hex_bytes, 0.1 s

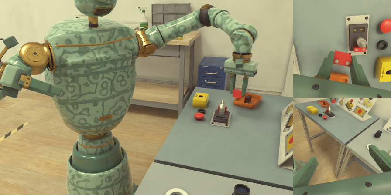R -251 246 654, 84 47 26, 45 -35 -82, 110. L 349 371 962, 1 100 0, -79 0 61, 33. Base. Camera 1345, -1 38 93, 100 2 0

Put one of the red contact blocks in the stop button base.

8008008008008008000008858707AB8047FD729D20800800800
